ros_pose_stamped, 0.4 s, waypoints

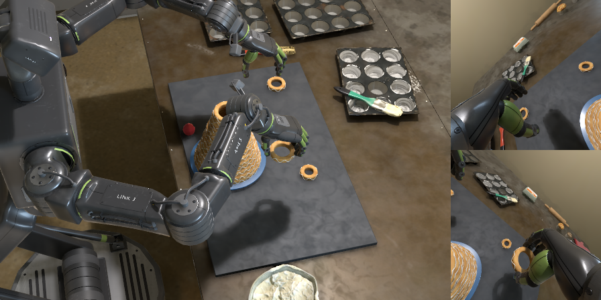R 589 -126 994, 3 0 -100, 99 10 3, 56, tips 15 9 124, 21 79 125, 4 81 125, -13 74 122, -28 76 109. L 614 146 989, 1 0 -100, -99 10 -2, 73, tips 15 -3 124, 21 -91 126, 4 -92 125, -12 -91 122, -28 -93 108. Base. Camera 202 -1134 2288, 15 62 -77, 97 -23 0
right_pose: {position: {x: 0.5889, y: -0.1265, z: 0.9943}, orientation: {x: 0.671, y: 0.741, z: 0.010, w: 0.010}}
right_gripper: {position: 0.0561}
right_thumb: {thumb_x: 0.0149, thumb_y: 0.0089, thumb_z: 0.1242}
right_index: {index_x: 0.0211, index_y: 0.0793, index_z: 0.1255}
right_middle: {middle_x: 0.0043, middle_y: 0.0807, middle_z: 0.1255}
right_ring: {ring_x: -0.0127, ring_y: 0.0742, ring_z: 0.1216}
right_little: {little_x: -0.0276, little_y: 0.0758, little_z: 0.1091}
left_pose: {position: {x: 0.6140, y: 0.1464, z: 0.9890}, orientation: {x: -0.670, y: 0.743, z: -0.006, w: 0.005}}
left_gripper: {position: 0.0735}
left_thumb: {thumb_x: 0.0150, thumb_y: -0.0031, thumb_z: 0.1244}
left_index: {index_x: 0.0210, index_y: -0.0910, index_z: 0.1258}
left_middle: {middle_x: 0.0041, middle_y: -0.0921, middle_z: 0.1252}
left_ring: {ring_x: -0.0122, ring_y: -0.0912, ring_z: 0.1216}
left_little: {little_x: -0.0279, little_y: -0.0926, little_z: 0.1078}
base: {forward: 0.0000, left: 0.0000, turn_left: 0.000}

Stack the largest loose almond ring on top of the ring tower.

right_pose: {position: {x: 0.5195, y: -0.0401, z: 1.0502}, orientation: {x: 0.670, y: 0.742, z: 0.009, w: 0.007}}
right_gripper: {position: 0.0416}
right_thumb: {thumb_x: 0.0146, thumb_y: 0.0188, thumb_z: 0.1235}
right_index: {index_x: 0.0209, index_y: 0.0751, index_z: 0.1252}
right_middle: {middle_x: 0.0038, middle_y: 0.0751, middle_z: 0.1244}
right_ring: {ring_x: -0.0128, ring_y: 0.0748, ring_z: 0.1216}
right_little: {little_x: -0.0275, little_y: 0.0764, little_z: 0.1091}
left_pose: {position: {x: 0.6814, y: 0.2355, z: 0.8932}, orientation: {x: -0.670, y: 0.742, z: -0.007, w: 0.007}}
left_gripper: {position: 0.0715}
left_thumb: {thumb_x: 0.0150, thumb_y: -0.0033, thumb_z: 0.1246}
left_index: {index_x: 0.0210, index_y: -0.0905, index_z: 0.1256}
left_middle: {middle_x: 0.0041, middle_y: -0.0900, middle_z: 0.1253}
left_little: {little_x: -0.0271, little_y: -0.0925, little_z: 0.1082}
base: {forward: -0.0002, left: 0.0000, turn_left: 0.000}
